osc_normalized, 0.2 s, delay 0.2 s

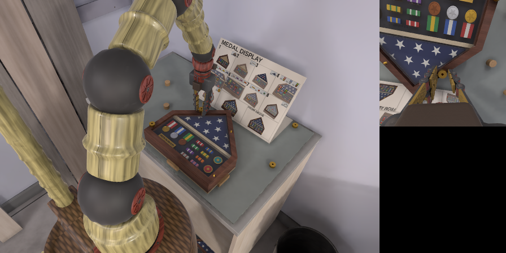R 600 222 107, 0 0 -100, -15 99 0, 31. Base. Camera -62 -291 909, 51 44 -74, 65 -76 0

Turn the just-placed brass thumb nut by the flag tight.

[0.000, 0.000, 0.000, 0.000, 0.000, 0.000, 0.71, 0.000, 0.000, 0.000]
